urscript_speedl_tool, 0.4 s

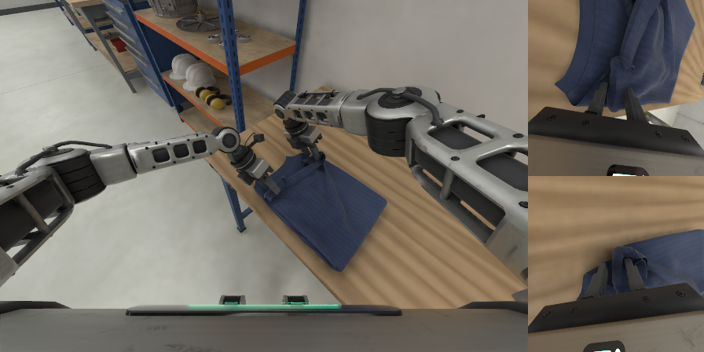R 169 474 431, 50 86 -9, 60 -42 -68, 32. L 25 475 294, 58 79 -19, 56 -55 -62, 31. Base. Head 0 54. Camera 1314, 0 81 58, 100 0 0

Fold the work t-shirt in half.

speedl(in_tool([0.006, -0.001, -0.014, 0.01, -0.01, 0.00]), a=5) # right
rq_move(147) # right
speedl(in_tool([0.005, 0.001, -0.011, 0.00, 0.00, 0.00]), a=5) # left
rq_move(145) # left
set_base([0.000, 0.000, 0.000])
set_head([0.00, 0.00])
